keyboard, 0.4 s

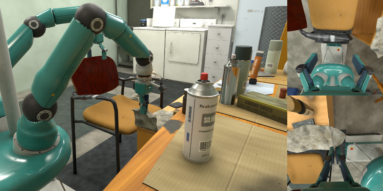R 6 386 897, 0 100 1, -55 1 -84, 4. L -249 209 1186, 0 100 0, 84 0 -55, 96. Camera 1087, 0 33 94, 100 -1 0

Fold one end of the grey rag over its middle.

R> d11 f4 w18 k4 j2 x1
